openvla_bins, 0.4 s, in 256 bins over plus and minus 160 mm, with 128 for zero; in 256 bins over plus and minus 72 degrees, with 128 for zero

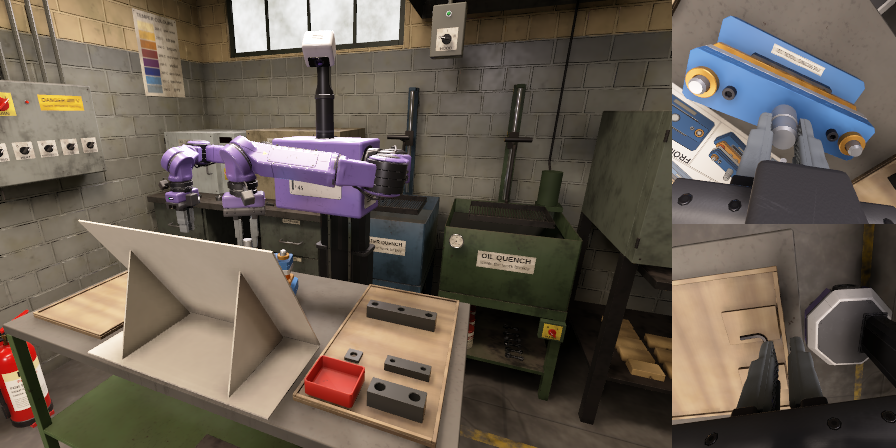R -482 11 1131, 0 95 31, 33 -29 90, 14. L -219 44 868, 0 95 31, 98 -6 16, 24. Base. Camera 453, -1 -95 -30

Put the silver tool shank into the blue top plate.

128 128 128 128 128 128 38 128 128 128 128 204 152 0 128 128 128
